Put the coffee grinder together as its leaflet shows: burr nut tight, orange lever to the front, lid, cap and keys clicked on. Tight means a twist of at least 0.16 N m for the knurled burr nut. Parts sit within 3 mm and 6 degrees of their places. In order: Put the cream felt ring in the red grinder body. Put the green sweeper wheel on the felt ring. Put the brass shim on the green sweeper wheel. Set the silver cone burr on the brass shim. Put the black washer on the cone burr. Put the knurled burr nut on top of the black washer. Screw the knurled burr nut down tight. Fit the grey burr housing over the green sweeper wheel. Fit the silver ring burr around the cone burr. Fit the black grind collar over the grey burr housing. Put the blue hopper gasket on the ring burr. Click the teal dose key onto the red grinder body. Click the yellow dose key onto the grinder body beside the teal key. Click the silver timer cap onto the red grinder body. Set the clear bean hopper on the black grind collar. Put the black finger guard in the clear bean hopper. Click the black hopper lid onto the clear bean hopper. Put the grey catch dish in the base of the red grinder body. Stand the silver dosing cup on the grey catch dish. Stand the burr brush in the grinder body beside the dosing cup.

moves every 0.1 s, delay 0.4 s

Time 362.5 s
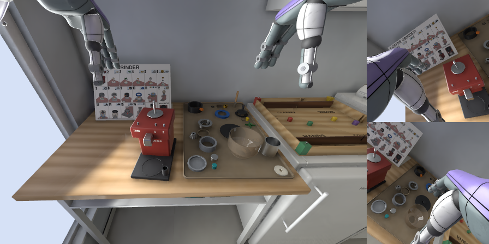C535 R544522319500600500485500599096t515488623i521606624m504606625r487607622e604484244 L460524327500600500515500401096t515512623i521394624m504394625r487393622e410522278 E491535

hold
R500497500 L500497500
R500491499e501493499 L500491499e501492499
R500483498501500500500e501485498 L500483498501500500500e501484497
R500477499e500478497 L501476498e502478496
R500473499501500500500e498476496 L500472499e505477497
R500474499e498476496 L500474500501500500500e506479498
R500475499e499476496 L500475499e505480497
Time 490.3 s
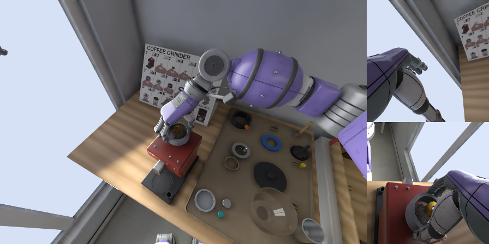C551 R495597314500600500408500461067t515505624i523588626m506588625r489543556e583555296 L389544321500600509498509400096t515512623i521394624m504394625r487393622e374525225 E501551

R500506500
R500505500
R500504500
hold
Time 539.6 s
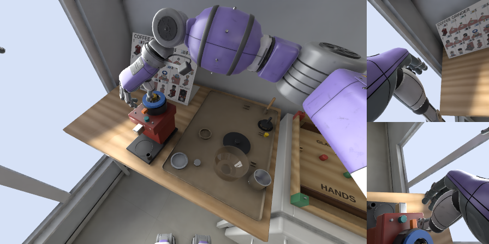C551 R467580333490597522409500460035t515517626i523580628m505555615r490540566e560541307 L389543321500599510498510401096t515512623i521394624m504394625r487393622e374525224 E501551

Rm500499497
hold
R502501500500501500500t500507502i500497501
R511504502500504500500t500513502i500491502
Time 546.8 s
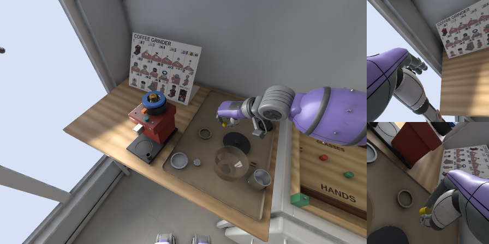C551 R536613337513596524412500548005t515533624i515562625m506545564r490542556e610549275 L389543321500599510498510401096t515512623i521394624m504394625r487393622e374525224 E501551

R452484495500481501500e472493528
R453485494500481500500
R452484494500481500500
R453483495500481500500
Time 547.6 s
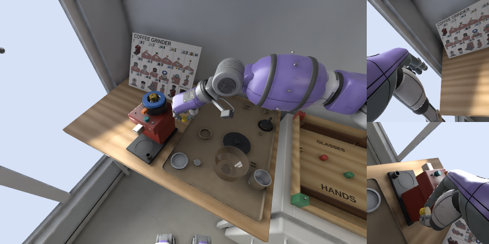C551 R496599332499597526400500494005t515533624i515562625m506545564r490542556e586545297 L389543321500600510498510401096t515512623i521394624m504394625r487393622e374525224 E501551

R480505497500489500500
R492513499500495500500e490505501
R499511500
R500504500
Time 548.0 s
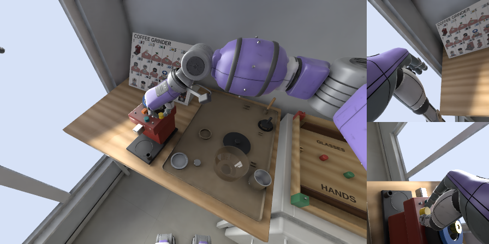C551 R479594331492596525405500470005t515533624i515562625m506545563r490543555e574545303 L389543321500600510498510401096t515512623i521394624m504394625r487393622e374525224 E501551

hold
hold
hold
hold
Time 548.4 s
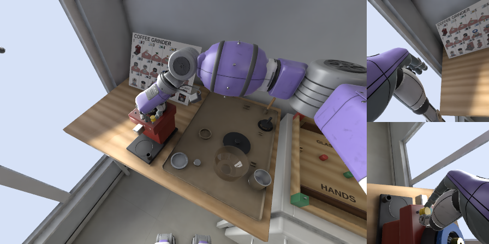C551 R473597330490597524408500460005t515533624i515562625m506545563r490543555e568547304 L389543321500599510498510401096t515512623i521394624m504394625r487393622e374525224 E501551

R500501500
R499502500
R498504499
R499505499
R499505499
R499506499
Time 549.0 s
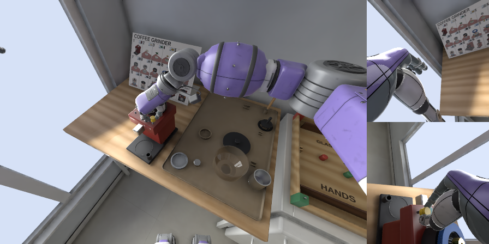C551 R473598330490597524408500460005t515533624i515562625m506545563r490543555e567547304 L389543321500600510498510401096t515512623i521394624m504394625r487393622e374525225 E501551

R499506499
R500506500
R499505500
R499505500
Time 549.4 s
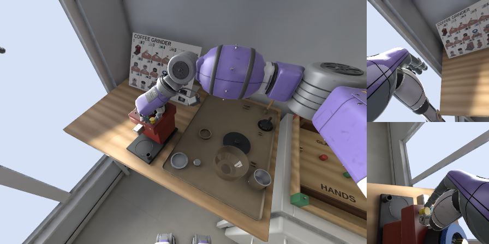C551 R473600330490597524408500460005t515533624i515562625m506545563r490543555e567548304 L389543321500600510498510401096t515512623i521394624m504394625r487393622e374525224 E501551

hold
Rt500508498
hold
hold
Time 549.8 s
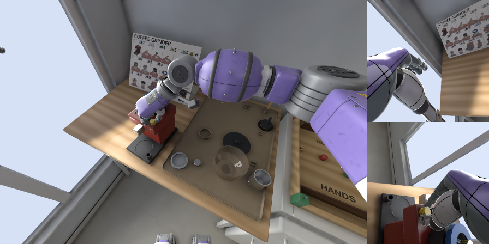C551 R472602330490597524408500460005t515533624i515561625m506545563r490543555e567550304 L389543321500599510498510401096t515512623i521394624m504394625r487393622e374525224 E501551

R500500501 L500498500
hold
hold
hold
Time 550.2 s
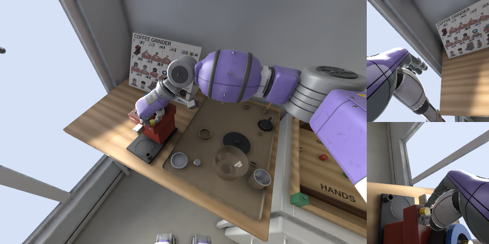C551 R472602330489596524408500460005t515533624i515561625m506545563r490543555e566550304 L389543321500600510498510401096t515512623i521394624m504394625r487393622e374525225 E501551

R500500500 L499499499501500500500
hold
L500499500
hold
Rt500506498i501494498
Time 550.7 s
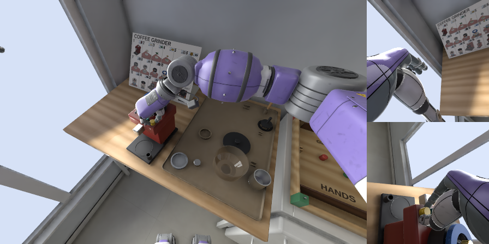C551 R472602330490597524408500460005t516533624i515561625m506545563r490543555e566550304 L390543321500600510498510401096t515512623i521394624m504394625r487393622e374525225 E501551

R500501500t500502500i500498500
R501502500t500499500i500501500
Rt500499500i500501500
R500502500500499500500t500498500i500502500
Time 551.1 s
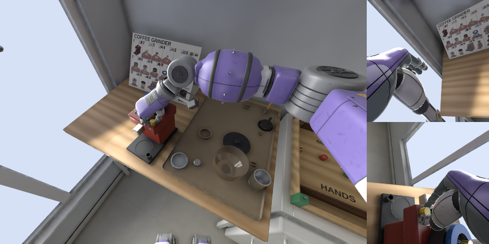C551 R472602330490597524408500460005t515533624i515561625m506545563r490543555e567550304 L389542321500599511498511401096t515512623i521394624m504394625r487393622e374525224 E501551

R500502500t500497500i500503500
R501500500t500495500i500504500
R501493499499501500500t500495500i499505500
R502486498500503500500t500496500
R505485495500509500500t500493500i500507500m500499505r500498504
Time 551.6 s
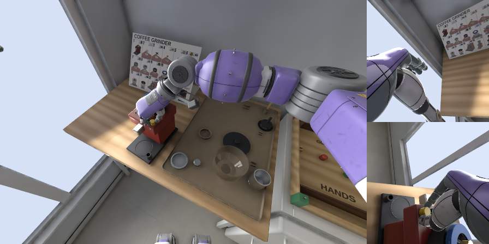C551 R472602330489596524409500460007t515531624i515563625m506545563r490543555e567550304 L389542321500599511498511401096t515512623i521394624m504394625r487393622e374525224 E501551

R509490491500515500500m500499506r500497506
R513499487500518500500m500500506r500497507
R515506485500520500500m500500506r500499506
R517512481500520500500m500500505r500500504
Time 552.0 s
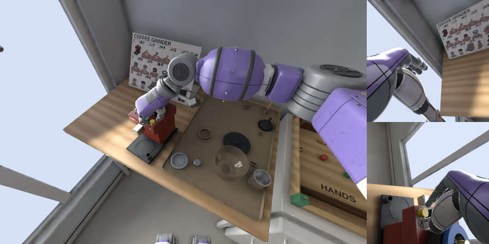C551 R473599329490597524408500461014t515526624i515568625m506545563r490543555e568548304 L389542321500599511498511401096t515512623i521394624m504394625r487393622e374525224 E501551

R519515478499519500500m500500504
R520516478499519500500r500500501
R521516480500520500500r500500501
R521516482500520500500
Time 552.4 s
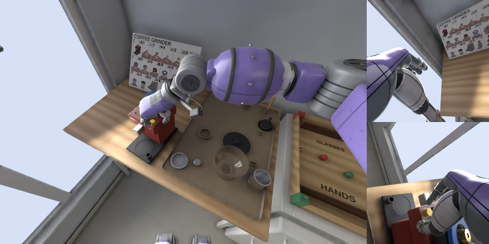C551 R478598324496596526401500486022t515521624i515573625m506544570r490540563e575546302 L389542321500599511498511401096t515512623i521394624m504394625r487393622e374525224 E501551

R521517484500520500500
R522519487500520500500
R524520491500519500500e512518484
R526522495500519500500e513516483
